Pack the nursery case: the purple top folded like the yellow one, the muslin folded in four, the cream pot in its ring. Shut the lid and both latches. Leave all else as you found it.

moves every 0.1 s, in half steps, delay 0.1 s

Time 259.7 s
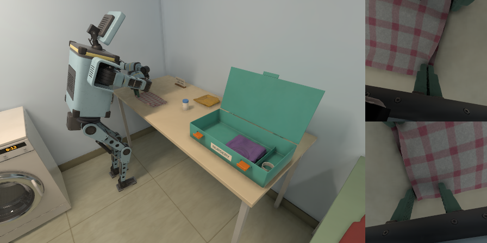C533 R384685655505600500561497421048e421631589 L404683675497599489435507576001e332620702

hold
hold
hold
R503506497498500499490
R505506494
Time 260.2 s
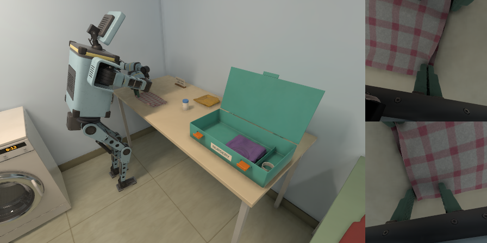C533 R384685655505600500561497421048e422631589 L404683675498599489435507576001e332620702

R506506492
R505506494498500499497
hold
hold
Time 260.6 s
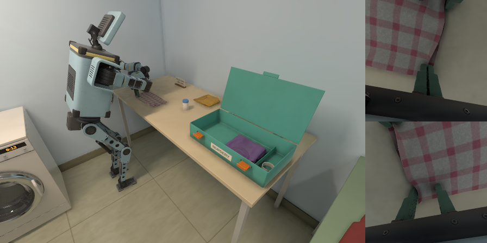C533 R385685654505600499561496421036e422631589 L404683675498599489435507576001e332620702

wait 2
R504506495498500499490
R506508492497500497490
R506508492
hold
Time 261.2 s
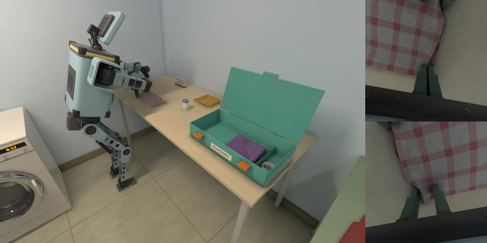C533 R385685654506600499561495421027e422631589 L404684675498599489435507576001e332620702

hold
hold
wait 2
R505508494497500500490
R508510491496500499500
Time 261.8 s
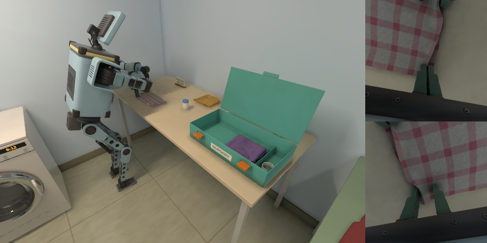C533 R385685654506600499561495421026e423631588 L404683675498599489435507576001e332620702

R508510491
hold
hold
hold
hold
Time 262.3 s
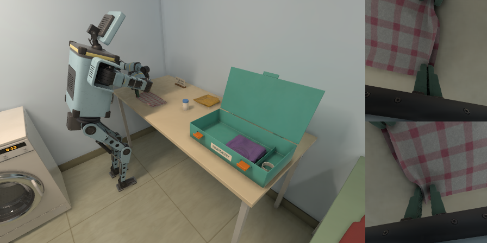C533 R386685653506600497561494421016e423631588 L404683675498599489435507576001e332620702

R503510497498502499492
R504508495498502499492
R505508494500500500494
hold
hold
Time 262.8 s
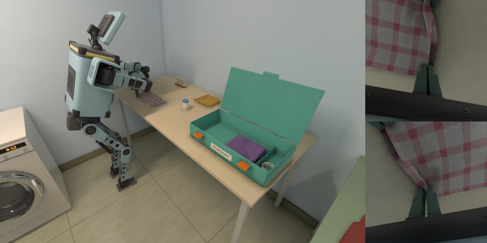C533 R387685652506600497561494421006e423631588 L404683675498599489435507576001e332620702

hold
R501500498503498497500 L504492501502500501500
R500488497505496497500 L509484502502500504500
R498478499505496497495 L510480501
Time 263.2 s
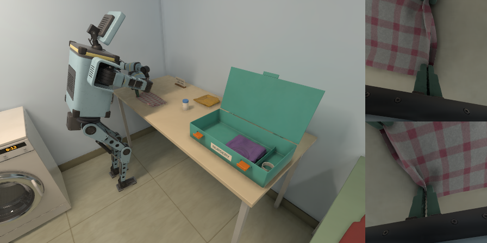C533 R387684652507600499562494422004e424631587 L405682676497599490435506576001e333620701

R498474499504496498500 L510480498502498504500
R500474497504496498500 L511474496e520480498
R502474494504496501500 L511468493503498503500
R504474493504496501500 L510466491503498503500
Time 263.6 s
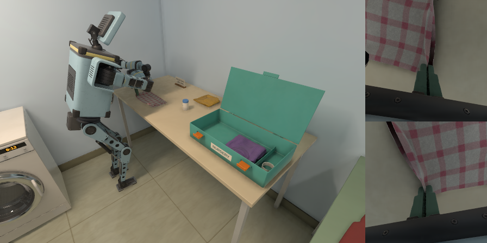C533 R387679651509600503564496423003e427629586 L407677675494599491434503575001e337616701

R505474491503494500500 L512466489503498503500
R505474491503494500500 L512466489502498501500
R504476493503496500500 L509468492502496501500
R501484496 L507480495
